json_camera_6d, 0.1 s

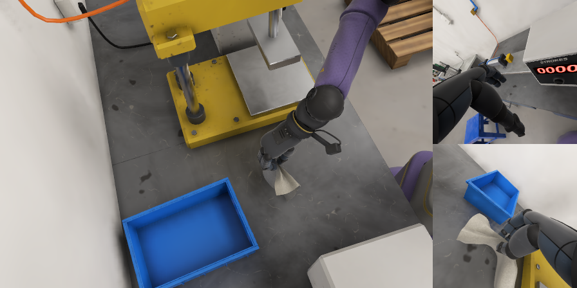R 140 43 826, 10 46 89, -95 29 -5, 3, tips 16 30 106, 26 48 107, 7 48 107. L 528 207 527, 11 45 89, 47 -81 35, 83, tips 17 11 104, 26 -92 107, 7 -92 107. Camera 868, -11 -45 -89
{"right": {"position": [0.140, 0.043, 0.826], "rotation": [0.282, 0.840, -0.463, -0.955, 0.294, -0.049], "gripper": 0.003, "thumb": [0.016, 0.030, 0.106], "index": [0.026, 0.048, 0.107], "middle": [0.007, 0.048, 0.107]}, "left": {"position": [0.528, 0.207, 0.527], "rotation": [-0.873, -0.380, 0.306, 0.474, -0.807, 0.351], "gripper": 0.083, "thumb": [0.017, 0.011, 0.104], "index": [0.026, -0.092, 0.107], "middle": [0.007, -0.092, 0.107]}}

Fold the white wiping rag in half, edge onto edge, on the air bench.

{"right": {"position": [0.139, 0.038, 0.814], "rotation": [0.234, 0.859, -0.456, -0.967, 0.255, -0.018], "gripper": 0.000, "thumb": [0.017, 0.032, 0.105], "index": [0.026, 0.046, 0.107], "middle": [0.007, 0.048, 0.106]}, "left": {"position": [0.527, 0.207, 0.527], "rotation": [-0.873, -0.381, 0.304, 0.475, -0.807, 0.351], "gripper": 0.083, "thumb": [0.017, 0.011, 0.104], "index": [0.026, -0.092, 0.107], "middle": [0.007, -0.092, 0.107]}}
